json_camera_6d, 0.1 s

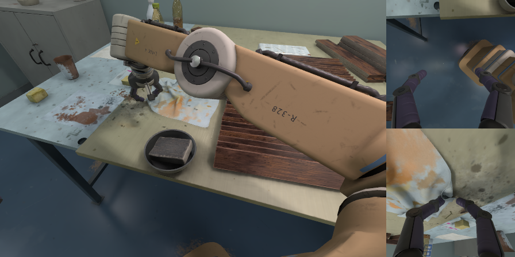R -168 -114 635, -16 35 92, -93 26 -25, 22, tips 0 -20 146, 0 19 147. L -350 90 259, 6 54 84, 96 20 -19, 100, tips 0 58 146, 0 -58 147. Camera 1178, 0 -70 -72
{"right": {"position": [-0.168, -0.114, 0.635], "rotation": [0.326, 0.902, -0.283, -0.932, 0.257, -0.255], "gripper": 0.022, "thumb": [0.000, -0.020, 0.146], "index": [0.000, 0.019, 0.147]}, "left": {"position": [-0.350, 0.090, 0.259], "rotation": [0.269, -0.820, 0.506, 0.961, 0.196, -0.193], "gripper": 0.100, "thumb": [0.000, 0.058, 0.146], "index": [0.000, -0.058, 0.147]}}

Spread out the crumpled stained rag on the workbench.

{"right": {"position": [-0.168, -0.114, 0.635], "rotation": [0.326, 0.902, -0.283, -0.932, 0.257, -0.255], "gripper": 0.010, "thumb": [0.000, -0.014, 0.146], "index": [0.000, 0.013, 0.147]}, "left": {"position": [-0.350, 0.090, 0.259], "rotation": [0.269, -0.819, 0.506, 0.961, 0.197, -0.193], "gripper": 0.100, "thumb": [0.000, 0.059, 0.146], "index": [0.000, -0.058, 0.147]}}
